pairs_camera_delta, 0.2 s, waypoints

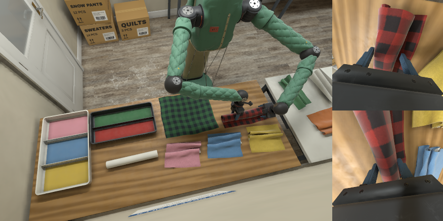R 537 43 1351, 6 69 72, 19 70 -69, 53. L 754 6 1364, -7 9 99, 20 98 -8, 72. Base. Camera 1272, 1 -43 -90

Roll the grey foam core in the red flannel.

R: position x=+1 y=+3 z=-2 rotation rx=+8.5 ry=-1.5 rz=+0.8 grip=-4 | L: position x=+0 y=+0 z=-1 rotation rx=-8.4 ry=+1.4 rz=-0.7 | base forward=+0 left=+0 turn_left=+0.0
